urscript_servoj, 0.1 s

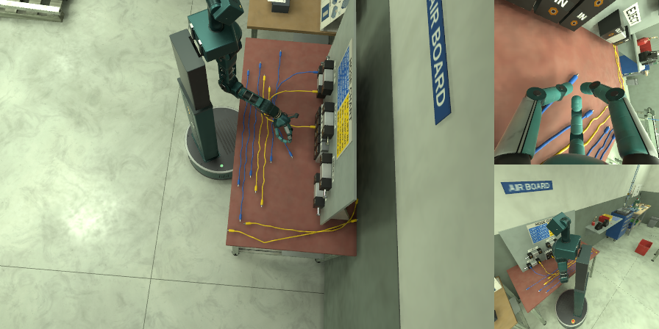R joints 64 -7 112 20 -62 65, 256 -404 69, 1 -84 -54, -86 -28 43, 15, tips 0 -16 153, 14 8 152, -13 8 152. Torso joints 718. Base. Camera -346 -1001 2122, 15 26 -95, 90 -43 3
servoj([1.1136, -0.1184, 1.9500, 0.3440, -1.0903, 1.1345])
rq_move(229)
set_thumb([0.000, -0.016, 0.153])
set_index([0.014, 0.008, 0.152])
set_middle([-0.013, 0.008, 0.152])
set_torso([0.718])
set_base([0.000, 0.000, 0.0000])

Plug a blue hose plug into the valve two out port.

servoj([1.1291, -0.1092, 1.8909, 0.3520, -1.0430, 1.1173])
set_thumb([0.000, -0.015, 0.152])
set_middle([-0.014, 0.008, 0.152])
